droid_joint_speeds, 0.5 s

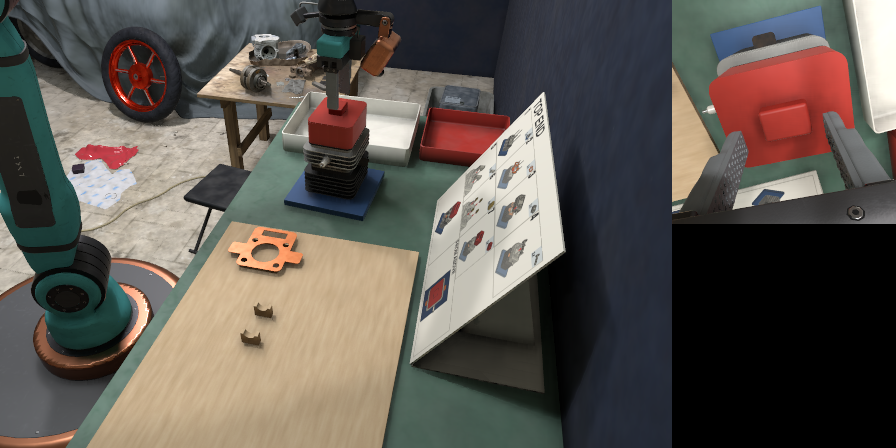R joints -7 -1 97 0 84 31, 642 66 999, 0 0 -100, 41 91 0, 60. Camera 543 -861 1442, 8 77 -63, 100 -10 0

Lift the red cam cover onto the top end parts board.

[0.00, 0.00, 0.05, 0.00, -0.05, 0.00, 0.45]
